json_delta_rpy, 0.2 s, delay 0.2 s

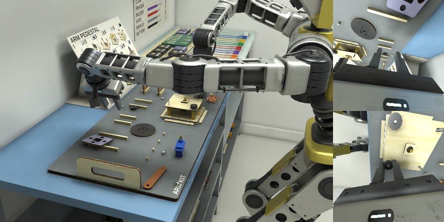R 386 -30 79, 0 0 -100, 92 38 0, 22. L 613 213 107, 2 -53 -85, 100 4 0, 37. Base. Camera 97 1110 588, 31 -84 -44, -94 -35 1

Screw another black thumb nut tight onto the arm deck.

{"right": {"rotation": {"roll": 0.0, "pitch": 0.0, "yaw": -25.7}, "grip": 0.12}}
